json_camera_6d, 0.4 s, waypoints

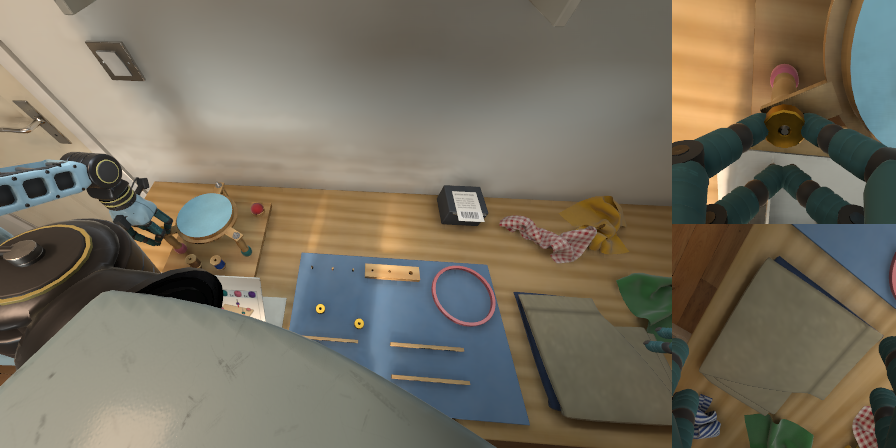R 542 227 365, 0 53 84, -52 -72 46, 112, tips 19 -66 131, 19 66 131, -19 66 131, -19 -66 131. L -465 31 662, 1 60 80, 100 -5 2, 13, tips 19 15 131, 19 -14 132, -19 -5 131, -19 4 130. Base. Head 29 57. Camera 713, 0 -54 -84
{"right": {"position": [0.542, 0.227, 0.365], "rotation": [-0.852, 0.442, -0.281, -0.523, -0.720, 0.455], "gripper": 0.112, "thumb": [0.019, -0.066, 0.131], "index": [0.019, 0.066, 0.131], "middle": [-0.019, 0.066, 0.131], "ring": [-0.019, -0.066, 0.131]}, "left": {"position": [-0.465, 0.031, 0.662], "rotation": [-0.051, -0.795, 0.604, 0.999, -0.045, 0.024], "gripper": 0.013, "thumb": [0.019, 0.015, 0.131], "index": [0.019, -0.014, 0.132], "middle": [-0.019, -0.005, 0.131], "ring": [-0.019, 0.004, 0.130]}, "base": [0.000, 0.000, 0.000], "head": [0.500, 1.000]}

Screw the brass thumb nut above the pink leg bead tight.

{"right": {"position": [0.542, 0.227, 0.366], "rotation": [-0.852, 0.442, -0.280, -0.523, -0.719, 0.457], "gripper": 0.112, "thumb": [0.019, -0.066, 0.131], "index": [0.019, 0.066, 0.131], "middle": [-0.019, 0.066, 0.131], "ring": [-0.019, -0.066, 0.131]}, "left": {"position": [-0.467, 0.033, 0.664], "rotation": [0.103, -0.786, 0.610, 0.995, 0.085, -0.058], "gripper": 0.000, "thumb": [0.019, 0.003, 0.128], "index": [0.019, 0.002, 0.125], "middle": [-0.019, 0.008, 0.124], "ring": [-0.019, -0.009, 0.124]}, "base": [0.000, 0.000, 0.000], "head": [0.499, 0.998]}
